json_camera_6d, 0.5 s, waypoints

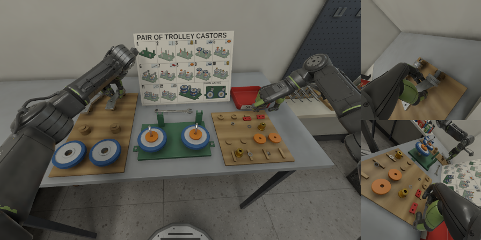R 341 -35 636, -2 62 79, -100 6 -8, 24, tips 16 20 106, 16 74 107, 6 43 75, -10 40 66, -22 39 60. L -287 -112 684, -1 66 75, 96 22 -18, 22, tips 15 -28 124, 23 -65 125, 6 -65 125, -10 -43 56, -22 -42 51. Base. Head 0 48. Camera 489, 0 -67 -75
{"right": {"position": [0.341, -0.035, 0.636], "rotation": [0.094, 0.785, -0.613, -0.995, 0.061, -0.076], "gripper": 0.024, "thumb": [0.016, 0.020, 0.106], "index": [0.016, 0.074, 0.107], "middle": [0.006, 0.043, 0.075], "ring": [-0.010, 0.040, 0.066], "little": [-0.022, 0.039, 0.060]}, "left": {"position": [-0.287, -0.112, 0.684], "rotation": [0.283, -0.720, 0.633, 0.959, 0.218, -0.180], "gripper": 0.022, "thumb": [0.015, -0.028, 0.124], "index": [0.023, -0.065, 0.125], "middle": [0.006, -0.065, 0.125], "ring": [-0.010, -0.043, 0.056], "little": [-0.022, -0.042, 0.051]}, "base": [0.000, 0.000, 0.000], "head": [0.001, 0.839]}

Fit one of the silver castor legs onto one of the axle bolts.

{"right": {"position": [0.342, -0.034, 0.636], "rotation": [0.094, 0.785, -0.612, -0.995, 0.060, -0.076], "gripper": 0.025, "thumb": [0.017, 0.019, 0.106], "index": [0.016, 0.074, 0.108], "middle": [0.006, 0.043, 0.075], "ring": [-0.010, 0.040, 0.066], "little": [-0.021, 0.039, 0.060]}, "left": {"position": [-0.133, -0.082, 0.596], "rotation": [0.292, -0.715, 0.635, 0.956, 0.220, -0.192], "gripper": 0.008, "thumb": [0.018, -0.053, 0.115], "index": [0.022, -0.053, 0.121], "middle": [0.005, -0.054, 0.120], "ring": [-0.011, -0.043, 0.055], "little": [-0.021, -0.041, 0.051]}, "base": [0.000, 0.000, 0.000], "head": [0.004, 0.837]}
